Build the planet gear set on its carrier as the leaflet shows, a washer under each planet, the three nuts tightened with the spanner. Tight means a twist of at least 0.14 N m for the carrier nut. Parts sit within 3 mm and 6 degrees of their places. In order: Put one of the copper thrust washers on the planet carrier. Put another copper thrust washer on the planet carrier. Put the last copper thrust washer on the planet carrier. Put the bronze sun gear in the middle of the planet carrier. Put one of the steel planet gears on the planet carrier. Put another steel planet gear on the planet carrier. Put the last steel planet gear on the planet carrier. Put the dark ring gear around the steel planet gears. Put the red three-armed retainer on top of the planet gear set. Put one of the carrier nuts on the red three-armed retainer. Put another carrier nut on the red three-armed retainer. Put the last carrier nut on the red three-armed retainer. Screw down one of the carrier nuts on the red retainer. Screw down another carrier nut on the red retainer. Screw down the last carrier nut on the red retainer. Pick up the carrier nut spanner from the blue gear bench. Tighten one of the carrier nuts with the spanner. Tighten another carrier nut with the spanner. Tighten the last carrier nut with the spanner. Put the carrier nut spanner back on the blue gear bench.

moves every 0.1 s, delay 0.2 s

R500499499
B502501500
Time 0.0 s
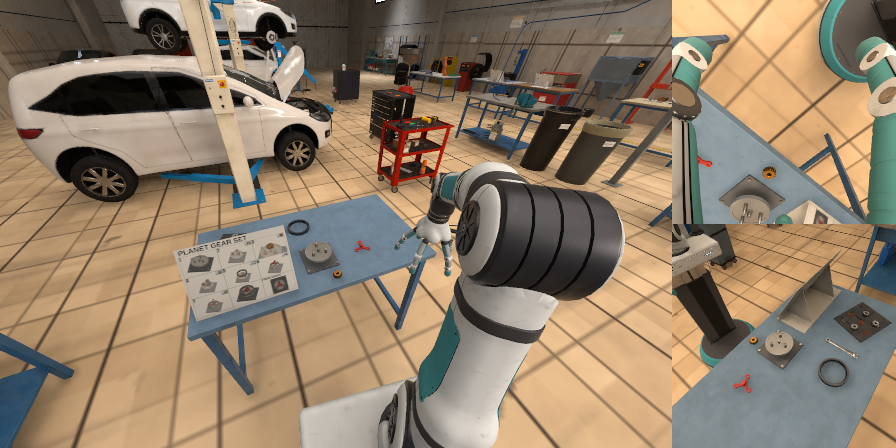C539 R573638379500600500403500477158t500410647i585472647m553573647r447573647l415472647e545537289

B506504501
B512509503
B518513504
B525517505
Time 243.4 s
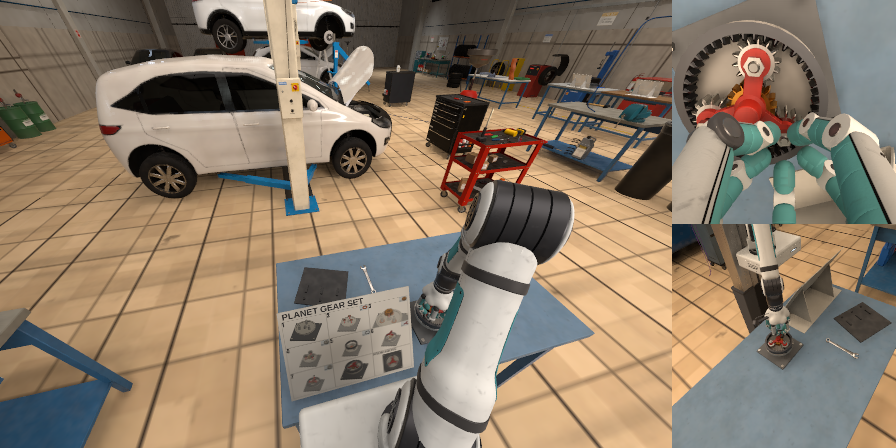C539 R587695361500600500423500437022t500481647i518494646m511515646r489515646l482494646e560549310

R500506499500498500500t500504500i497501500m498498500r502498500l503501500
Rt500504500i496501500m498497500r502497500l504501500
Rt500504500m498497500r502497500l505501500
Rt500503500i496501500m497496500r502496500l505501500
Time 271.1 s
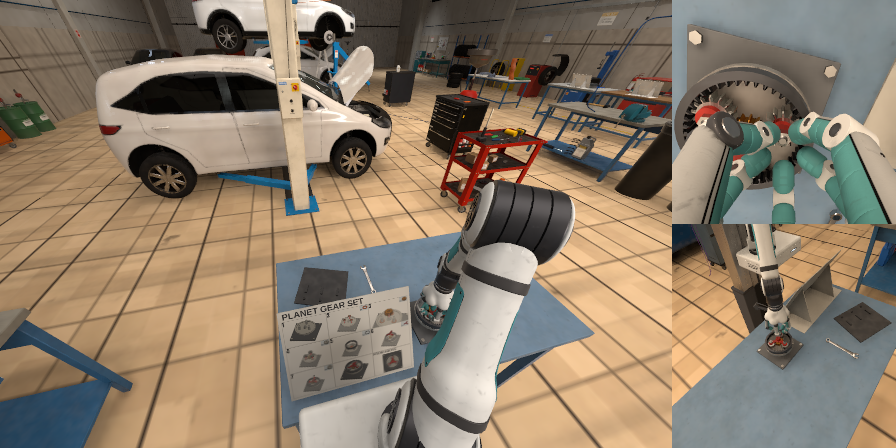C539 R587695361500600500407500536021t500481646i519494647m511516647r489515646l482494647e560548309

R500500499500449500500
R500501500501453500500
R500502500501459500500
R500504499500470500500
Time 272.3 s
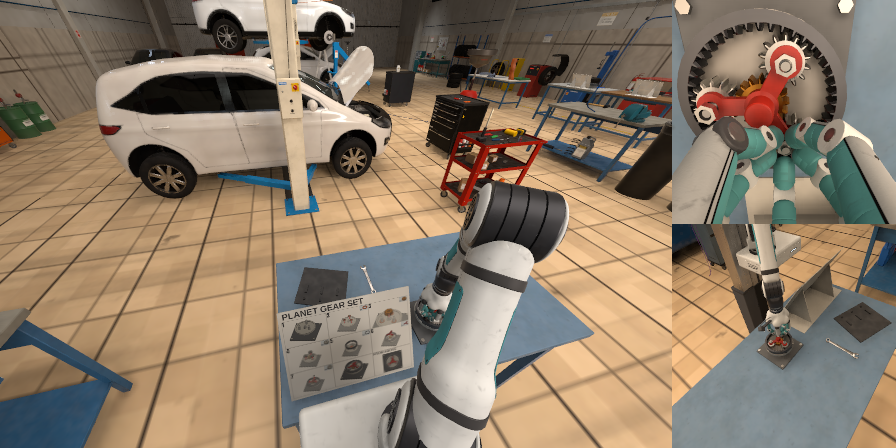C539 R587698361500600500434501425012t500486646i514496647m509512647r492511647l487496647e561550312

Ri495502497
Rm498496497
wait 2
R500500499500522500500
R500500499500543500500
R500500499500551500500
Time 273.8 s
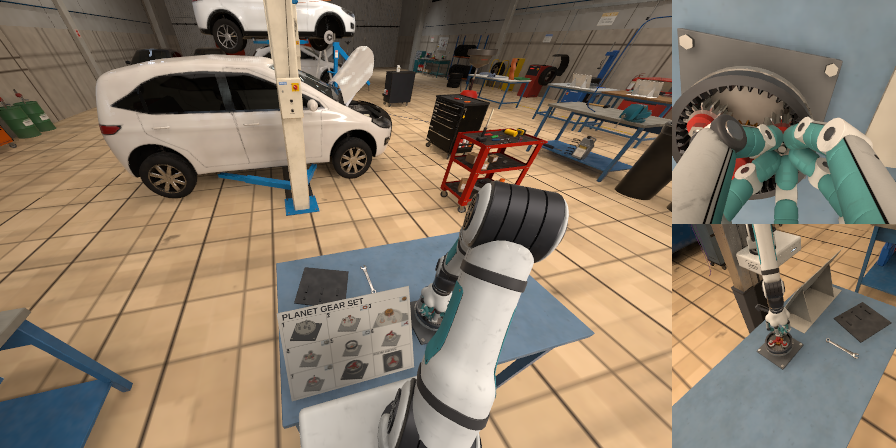C539 R587698361501600500419501558010t500485645i513495645m508509644r495511644l488500645e561550311

R499501498500552500500
R499501499500552500500l503501499
R499501499500552500500
R500501499500552500500m498499500
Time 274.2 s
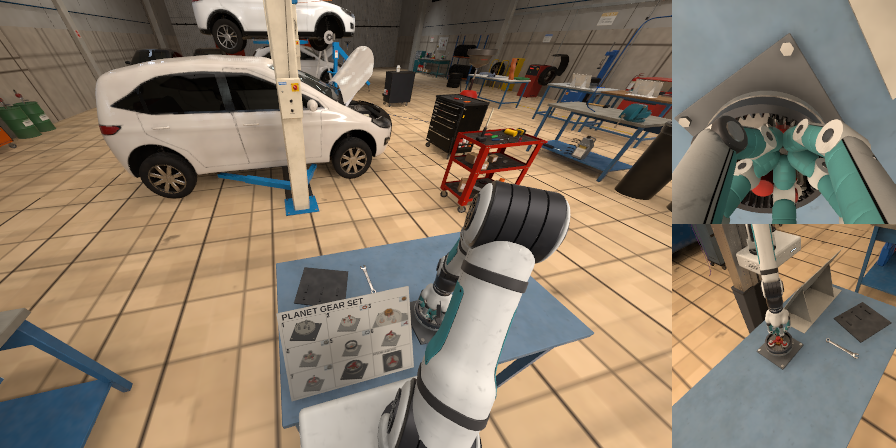C539 R587698361500600500483500599008t500486645i511495645m507508644r493510644l489497645e561550311

R500501499500552501500
R499502498500552501500
R499502499500552500500
R499501499500552500500
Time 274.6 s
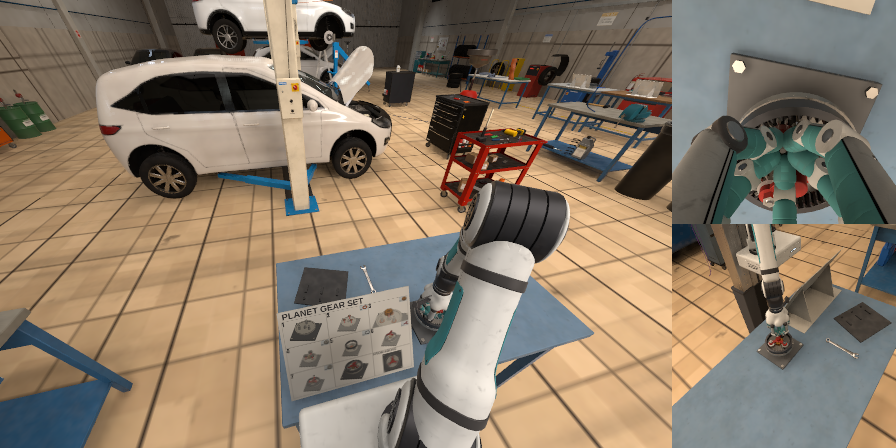C539 R587698361500600500565500576008t500487645i511495645m507508645r493510645l489498645e561550311

R499501498500552500500
R499501498500552500500
R499501499500552500500
R499502499500552500500
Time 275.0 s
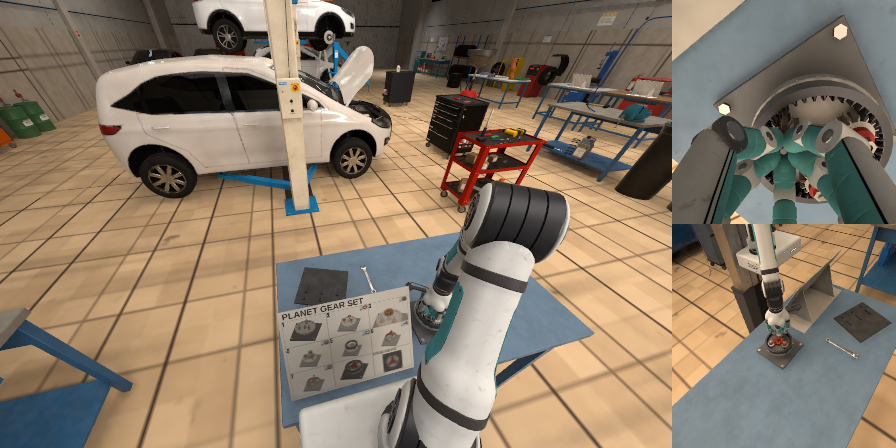C539 R587698361500600500600500508008t500487645i511496645m507508645r494510644l489497645e561550311

R499502499500552500500
R499502499500552501500
R499502498500551500500
R499502498500552500500
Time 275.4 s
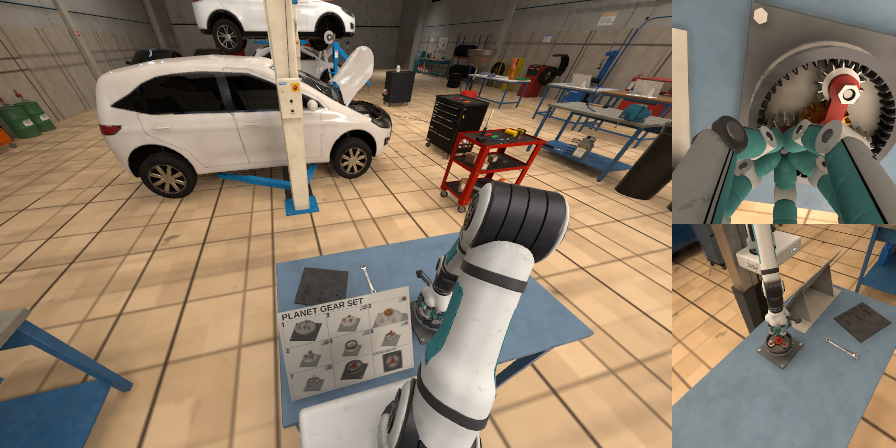C539 R587698361500600500577500436008t500487645i511495645m508508645r494510644l490497645e561550312

R499501499501552500500
R500502499500552500500
R499502499500547500500t500501500i498502499
R499501499500528500500
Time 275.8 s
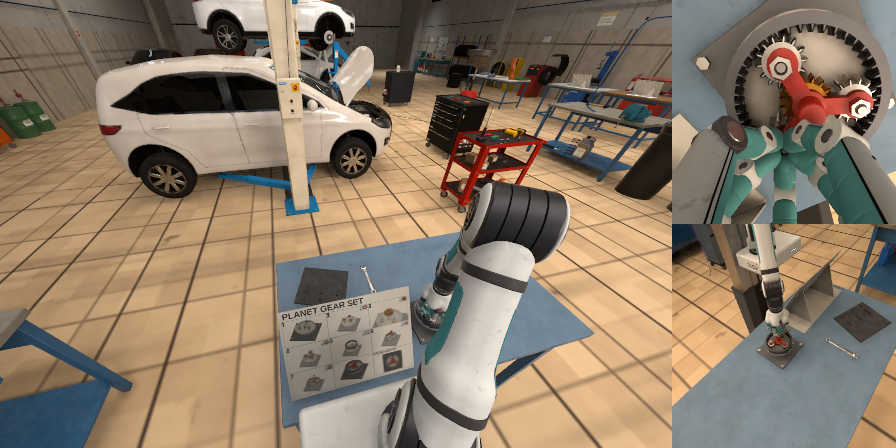C539 R587698361500600500520500402008t500487645i511495645m508508645r494510644l490497645e561550311

hold
R499502499500502500500
hold
hold
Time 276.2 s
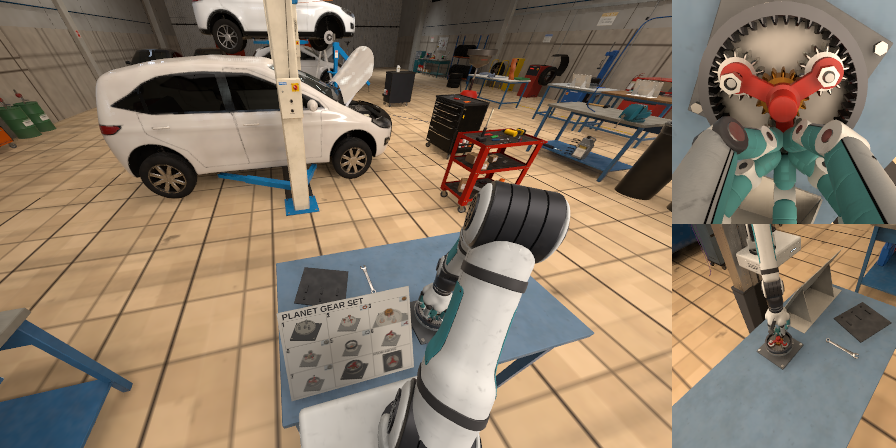C539 R587698361500600500476500403008t500487645i511495645m507509645r494510644l490497645e561550311

R499498499500478501500
R500494499500457501500t500499500i500501500m499500500r499500500l500499500
R500494499500450500500t500497501i503500501m502503501r498502501l496499501
R500497499500449500500t500496502i505499502m503505502r497504502l494498502
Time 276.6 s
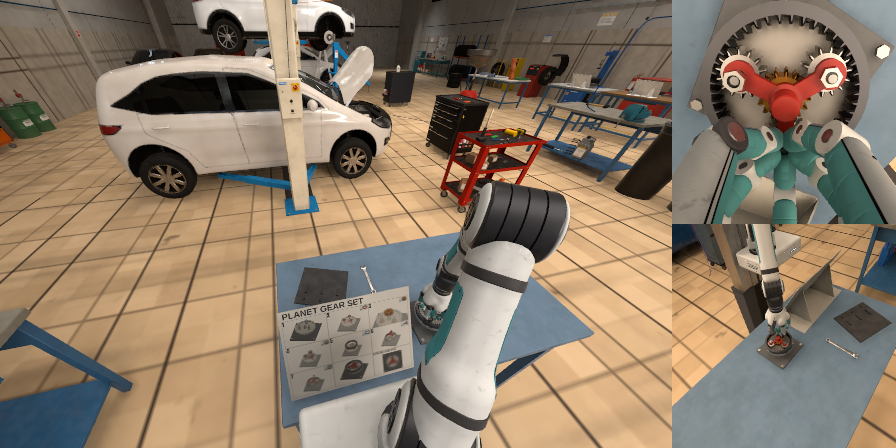C539 R587697361500600500498500400008t500487645i511496645m507509645r493510644l490497645e561549310

R500499499500449500500t500497501i505499501
R500499499500449500500r498502501
R500499499500449500500
R500499499500449500500l499500500
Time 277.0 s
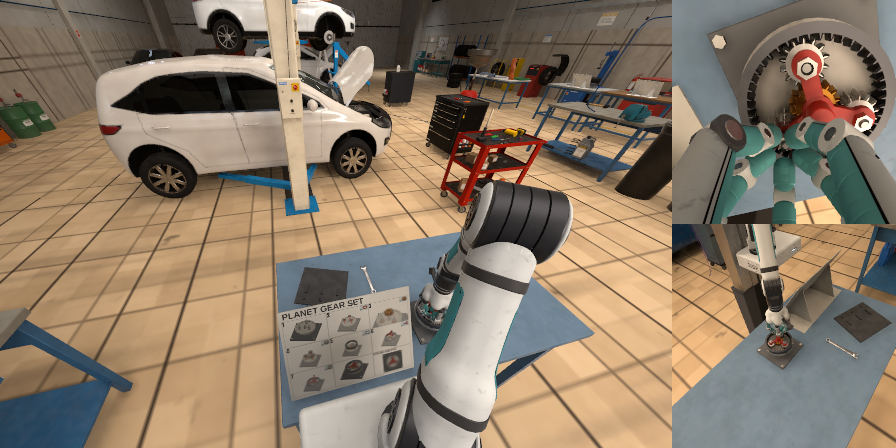C539 R587696361500600500561500421017t500483647i515495646m509513646r491513646l485495646e560549310

R500499499500449500500
R500499499500449500500
R500499499500449500500
R500499499500449500500
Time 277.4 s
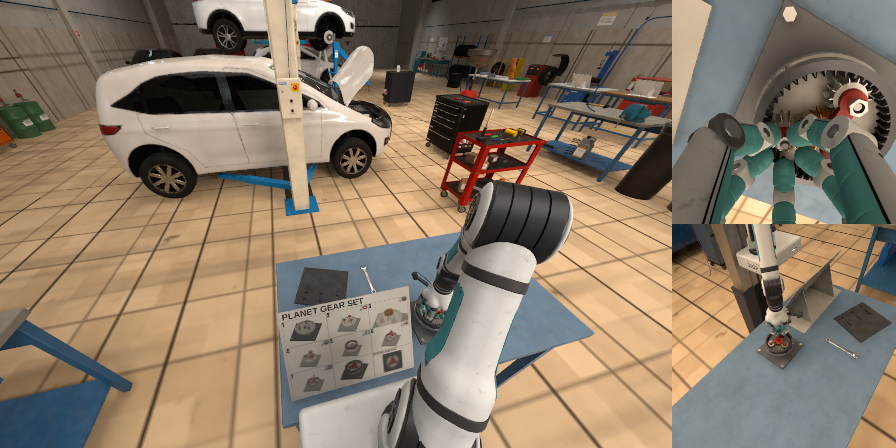C539 R587696361500600500600500496018t500482646i517495646m510514647r490514646l484495646e560549310

R500499499500449500500
R500500499500449500500
R500500499500449500500
R500499499500449500500
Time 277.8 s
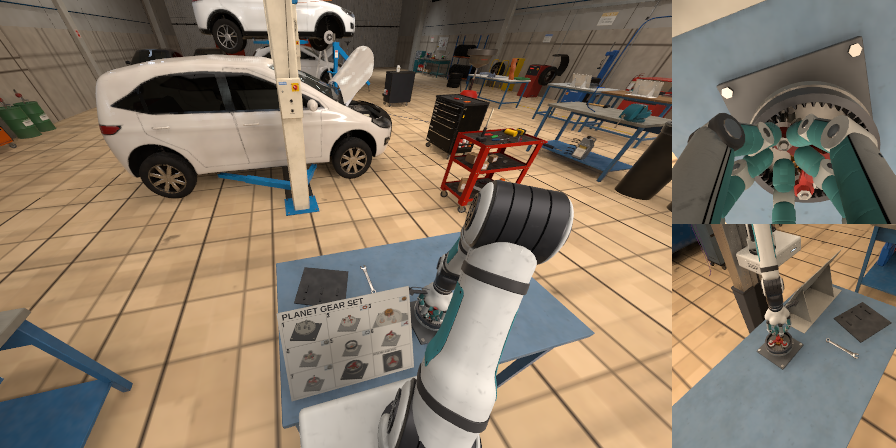C539 R587696361500600500574500567018t500482646i517495646m510514647r490514646l484495646e560549310

R500499500500449500500
R499500499500449500500
R499500499500449500500
R500499499500449500500
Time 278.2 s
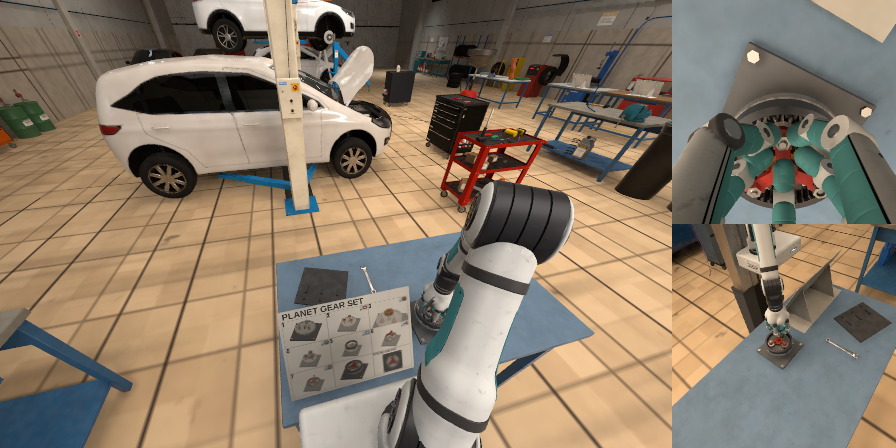C539 R587696361500600500516500599018t500482646i517495646m510514647r490514646l484495646e560549310

R501499499500449500500
R500499499500449500500
R500500499500449500500
R500501499500449500500
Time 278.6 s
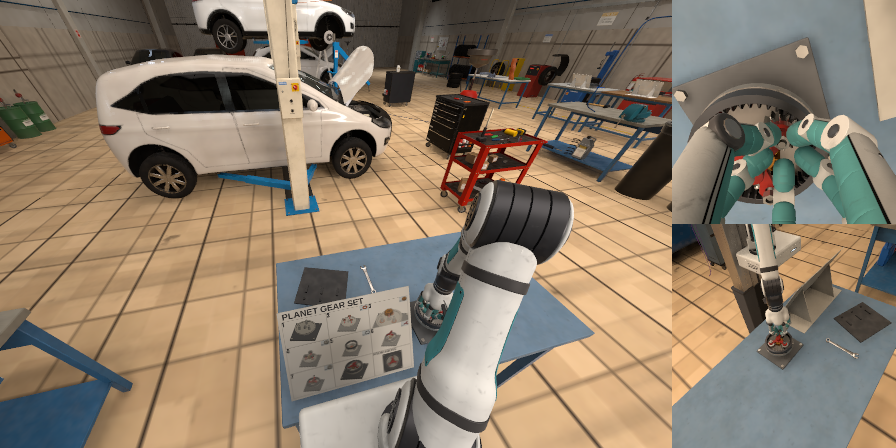C539 R587696361500600500434500575018t500482646i517495646m510514647r490514646l484495646e560549310

R500502499500449500500
R500503500500449499500
R500504499500449499500
R500504499500449500500t500503500i498501500m498497500r502498500l503501500
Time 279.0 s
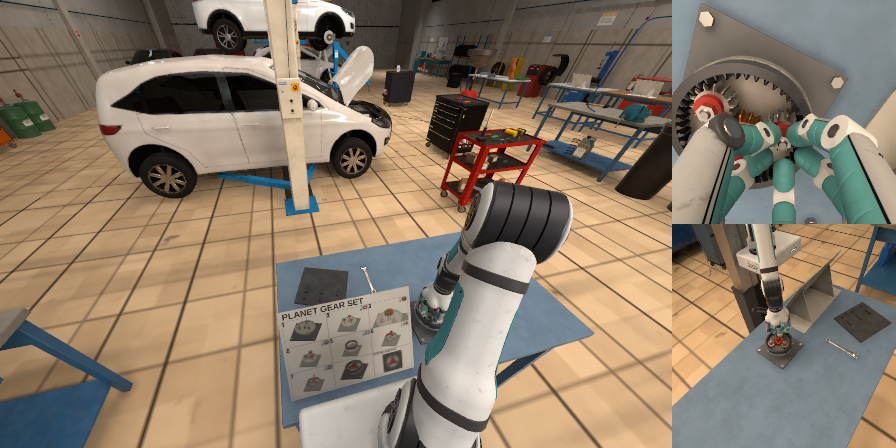C539 R587697361500600500401500517018t500482646i517495646m510514647r490514646l484495646e561549311

R500502499500449501500t500505500i496501500m497496500r503496500l505501500
R500500499500454500500
R500500499500472500500t500499500i498501499m498497498r501498499l503501499
Rt500501499i495502497m496494496r503496497l505502497
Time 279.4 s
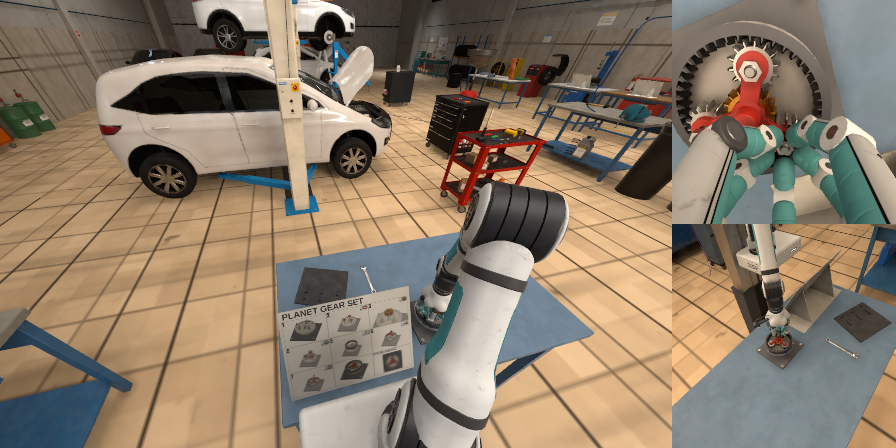C539 R587698361500600500423500436012t500487646i515495647m508512647r492512647l487496647e561550312

Rt500502498
Rm497495497r502498498
R500500500501505500500m498495497l503501498
R500500500501524500500
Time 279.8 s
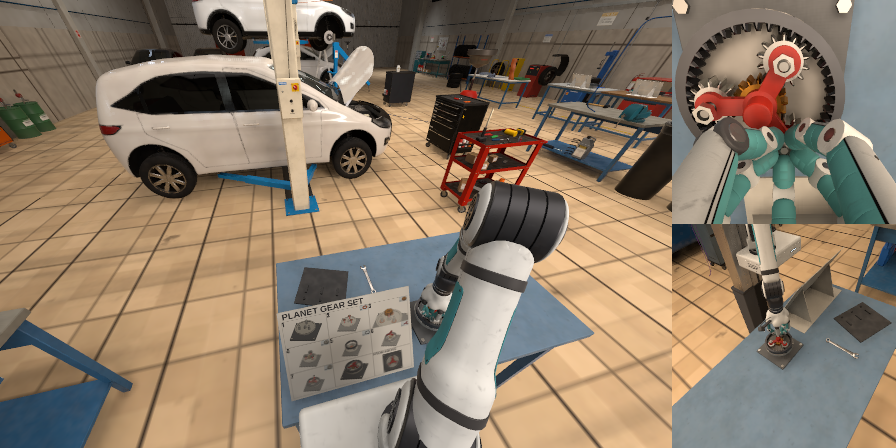C539 R587698361500600500434500424010t500487645i514496646m507511647r492510646l488496646e561550312

R499500499500543500500
R499500499500550500500m497495497l503501498
R500500499500551500500m496496497
R500501499500552500500i497502498m496497498r501497499
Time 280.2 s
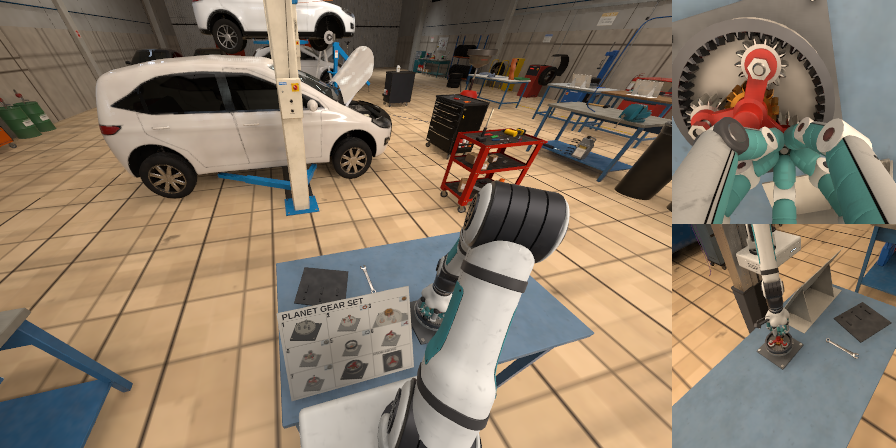C539 R587698361500600500413500451009t500487645i513495646m508510646r493510645l488496646e561550312

R499501499500552500500l503500498
R499501499500551500500
R500501499500551500500m497498499l503498499
R500501499500552500500
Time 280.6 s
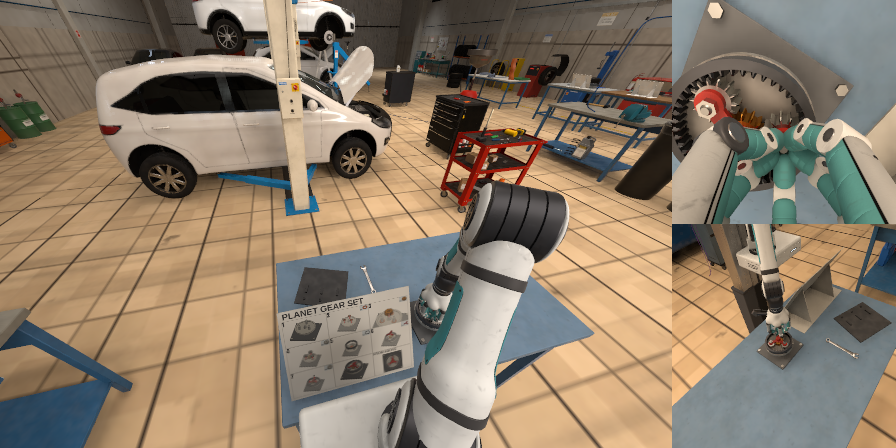C539 R587698361501600500403501526008t500487645i512495645m508509646r494509645l488497645e561550312

R500502499500552501500m497497498
R499502498500551501500
R499502498500551500500
R499501499500552500500
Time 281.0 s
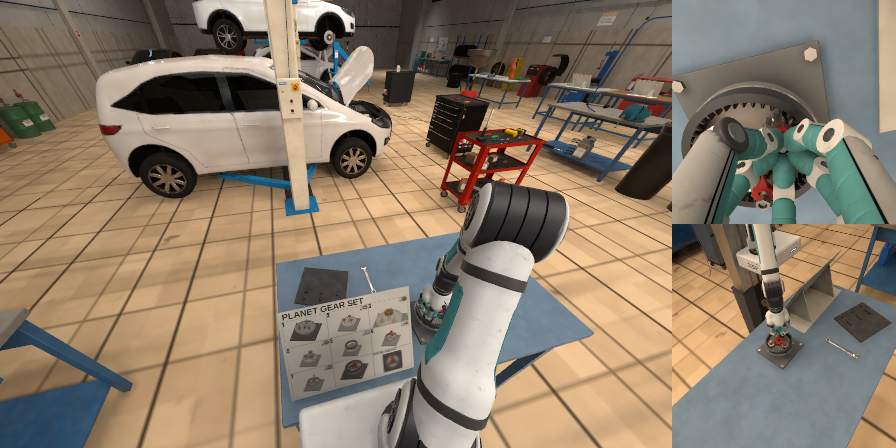C539 R587698361500600500449500586007t500488645i512496645m507509646r493509645l489496645e561550311

R500501498500552500500
R500502498500552500500
R499502498500552501500t500501500l502500499
R499501498500551501500
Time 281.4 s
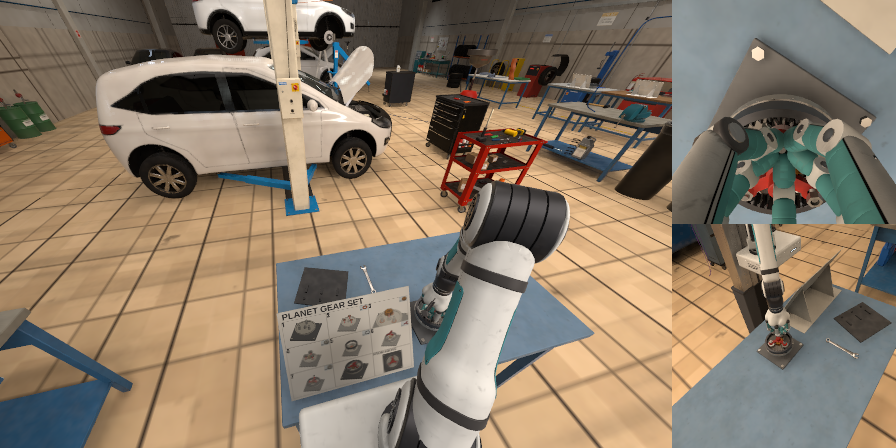C539 R587698361501600500524500597006t500488645i512496645m507508646r494509645l489496645e561550311

R499501498500551500500
R499501498500552500500l504502499
R499501498500552500500
R499502498500551500500l504501498
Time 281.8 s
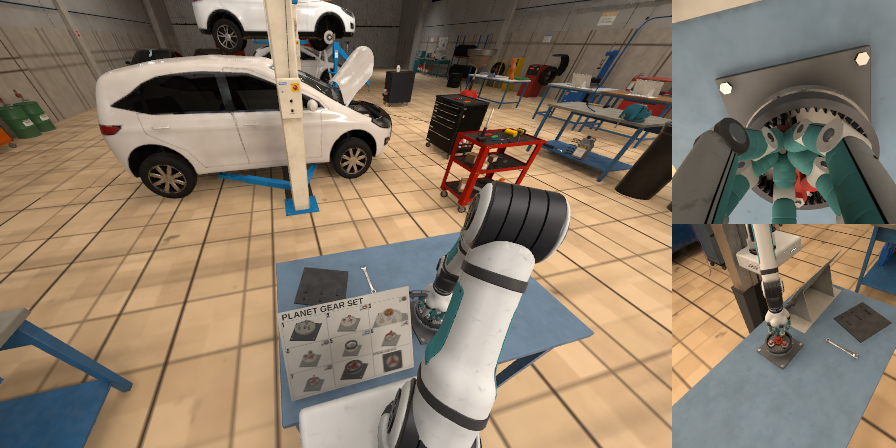C539 R587698361500600500590500544007t500488645i512496645m507508646r494509645l488496645e561550311

R499502499500551501500
R499501499500552501500
R499502499500552500500
R499502498500552500500r500498499
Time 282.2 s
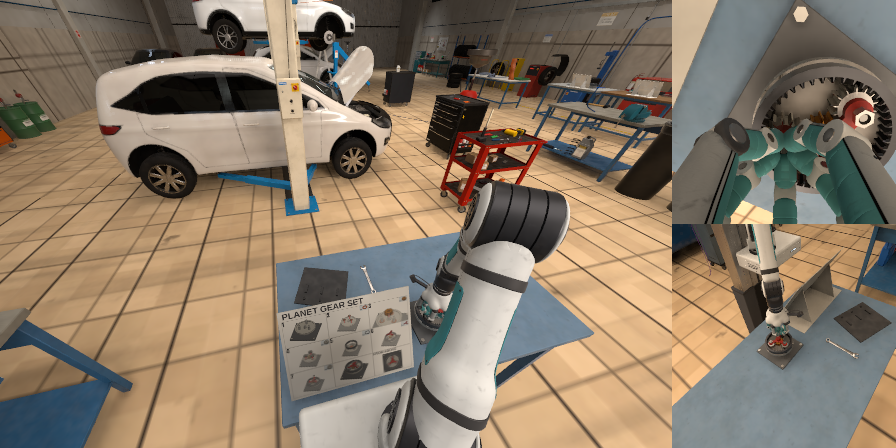C539 R587698361500600500595500468006t500488645i512496645m507508645r494509645l489497645e561550311

R499502498500551500500
R499502499500551500500
R499502500500552500500
R499502500500552500500l502501499
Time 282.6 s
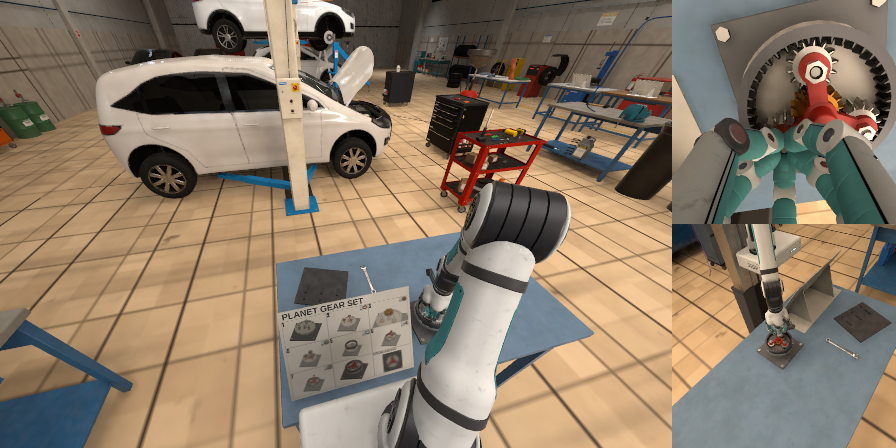C539 R587698361500600500554500416006t500488645i511495645m507508645r494509645l490497645e561550311

R499502499500545500500
R499502499500526500500
R499502500
hold
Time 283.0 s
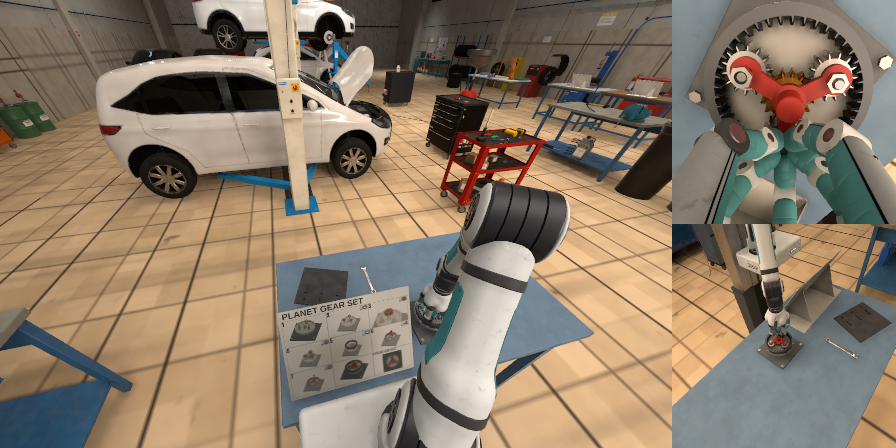C539 R587698361500600500478500402007t500488645i512495645m507508645r494510645l489497645e561550311

hold
R499498499500478500500m498498499l502500499
R499494499500457500500t500501500i499500500m499500500r500499500l501500500
R499494500500449500500t500499500i501500500m501501500r500501500l499500500
